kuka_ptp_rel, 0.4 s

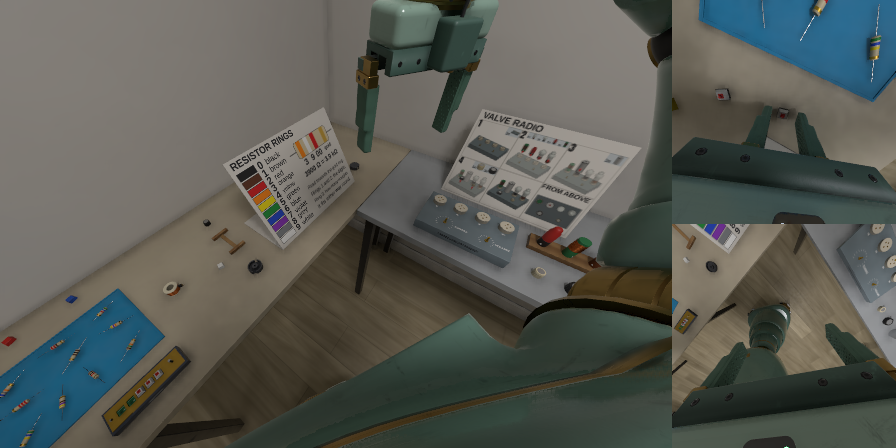R joints 130 54 -88 118 -107 135 -161, 341 -230 462, 0 0 -100, 0 -100 0, 110. L joints 77 79 -118 62 128 -57 -56, 323 660 28, 0 0 -100, -73 -68 0, 34. Torso joints 376. Base. Camera 123 -32 608, 58 -26 -77, -41 -91 0

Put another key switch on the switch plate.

L: PTP_REL {A1 -0.63, A2 -0.46, A3 -0.09, A4 -0.37, A5 0.11, A6 0.83, A7 0.04}
